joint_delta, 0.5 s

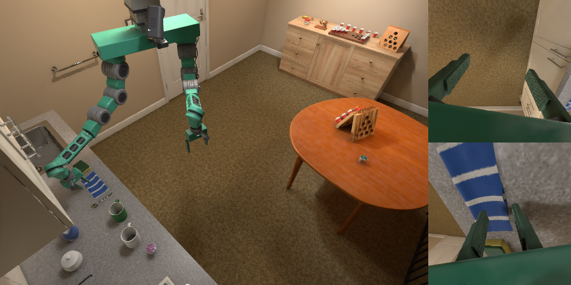R joints 56 23 40 19 142 124 -115, 309 -658 33, -8 30 -95, 25 -91 -31, 42. L joints -23 32 47 31 125 142 148, 568 -8 255, 0 0 -100, 0 -100 0, 104. Torso joints 544. Base. Camera 1421 -411 1301, -58 35 -73, 52 86 0

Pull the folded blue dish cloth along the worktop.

R483309646668465525716558 B500500500
